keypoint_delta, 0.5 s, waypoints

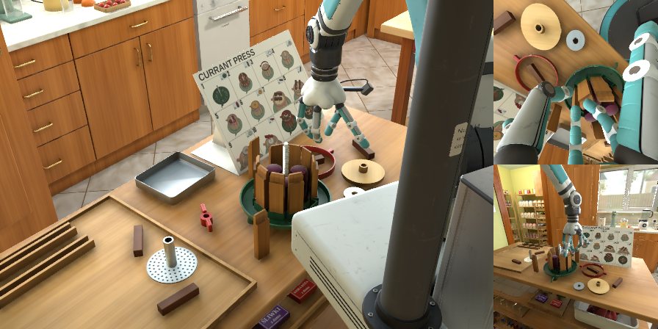R 160 656 1097, 1 100 0, -85 1 -53, 24, tips 0 -20 146, 112 -36 130, 13 17 146, -12 16 146, -110 -36 132. Base. Camera 847, -2 56 83, 100 3 0

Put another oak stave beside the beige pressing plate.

R466496477502500503496499495t500498501i502500498m500499501r500501501l497499497 B500500500
